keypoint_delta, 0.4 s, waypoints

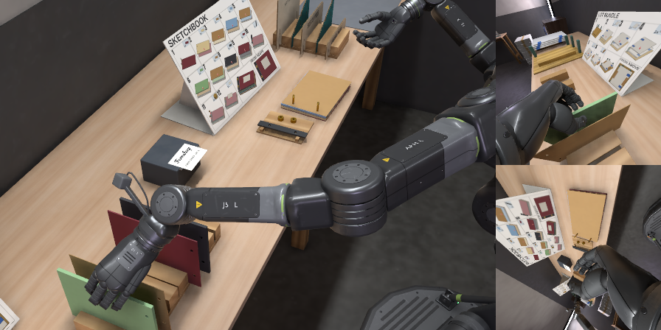R 316 759 1451, -88 -20 -43, -23 97 2, 24, tips 15 27 125, 21 66 126, 4 66 125, -12 67 122, -28 68 109. L -269 854 638, -41 89 18, 50 6 86, 18, tips 15 -30 124, 21 -64 125, 4 -64 125, -13 -64 122, -28 -66 109. Base. Camera 1016, 0 66 75, 100 0 0

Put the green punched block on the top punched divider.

R500500500500496500498505500t500501500i500499500m500501501r500500500l500500500 L499516498494499490506500510t500494500i500507500m500507500r500509500l500506500 B500500500
